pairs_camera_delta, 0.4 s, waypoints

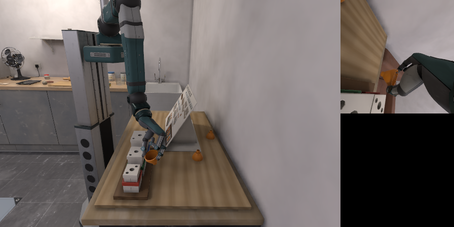R -67 150 650, -18 96 -21, 88 6 -48, 30, tips 15 15 124, 15 75 125, 6 45 62. Base. Camera 528, 2 -93 -36

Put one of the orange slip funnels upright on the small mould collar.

position x=-47 y=-12 z=-18 rotation rx=-10.4 ry=-9.0 rz=+7.6 grip=-15 thumb thumb_x=+1 thumb_y=+11 thumb_z=-1 index index_x=+1 index_y=-11 index_z=-2 middle middle_x=+0 middle_y=+0 middle_z=+0 | base forward=+0 left=+0 turn_left=+0.0
